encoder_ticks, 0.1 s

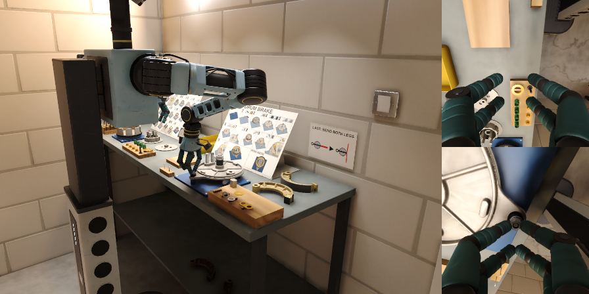R joints 85 22 -117 122 70 -63 -99, 275 -15 73, -4 9 -99, -91 -41 0, 9, tips 18 -12 131, 19 14 131, -19 7 128, -19 -7 128. L joints 82 99 -89 140 -95 85 -137, 303 336 200, 0 0 -100, -100 -2 0, 32, tips 19 24 131, 19 -24 131, -19 -24 131, -19 23 131. Torso joints 812. Base. Camera -319 -1090 527, 55 79 -29, 82 -57 0
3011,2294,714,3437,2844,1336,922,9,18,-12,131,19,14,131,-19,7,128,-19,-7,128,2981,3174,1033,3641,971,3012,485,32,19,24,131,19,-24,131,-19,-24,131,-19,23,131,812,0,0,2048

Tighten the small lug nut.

2962,2316,753,3446,2768,1285,1352,0,19,-5,128,19,4,127,-19,5,127,-19,-5,127,2982,3175,1033,3642,971,3013,486,32,18,24,131,19,-24,131,-19,-24,131,-19,24,131,812,0,0,2048
